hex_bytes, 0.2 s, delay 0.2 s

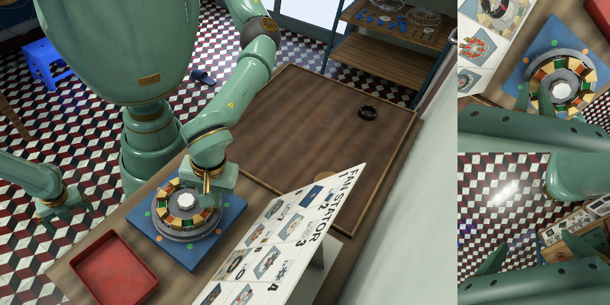R -474 862 472, 0 100 0, 85 0 53, 108. L -33 590 373, 0 100 0, -97 0 23, 18. Base. Camera 1491, 1 75 66, 100 -1 0

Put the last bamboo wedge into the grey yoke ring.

80080080080080080004A7FA80181D800800800E9D800800800
